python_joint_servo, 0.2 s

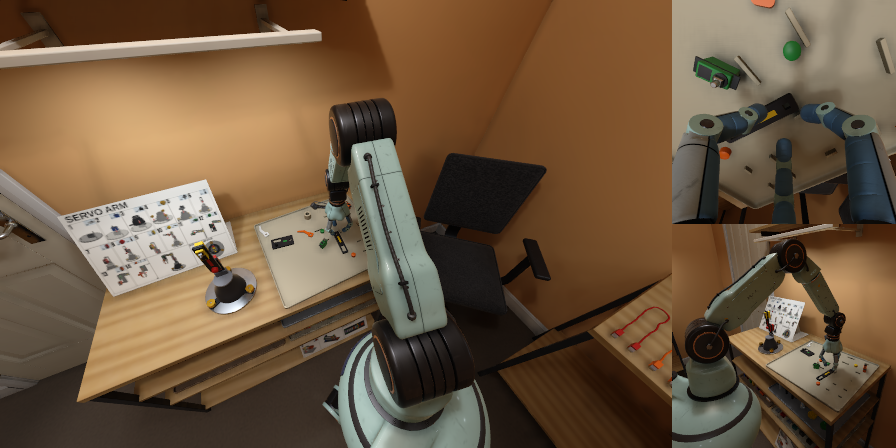R joints 34 44 97 5 34 49, 425 -304 850, 0 -1 -100, 5 -100 1, 39, tips 0 -28 147, 24 14 147, -24 14 147. Torso joints 302. Base. Head -48 48. Camera 23 151 1553, 45 -50 -74, -74 -67 0
arm.servo_j([0.597, 0.773, 1.687, 0.092, 0.592, 0.847])
arm.gripper.move(0.039)
arm.move_thumb(0.000, -0.028, 0.147)
arm.move_index(0.024, 0.014, 0.147)
arm.move_middle(-0.024, 0.014, 0.147)
torso.move(0.302)
base.move(0.000, 0.000, 0.000)
head.move(-0.839, 0.839)

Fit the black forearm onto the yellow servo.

arm.servo_j([0.597, 0.782, 1.684, 0.093, 0.586, 0.846])
arm.move_middle(-0.024, 0.014, 0.146)
